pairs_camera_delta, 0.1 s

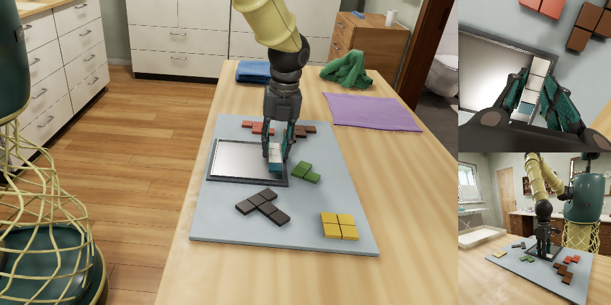R 113 -13 849, -5 85 53, 100 8 -3, 35. Camera 1292, 5 -85 -53

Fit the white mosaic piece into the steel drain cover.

position x=-1 y=-4 z=-2 rotation rx=+0.0 ry=+0.2 rz=+0.1
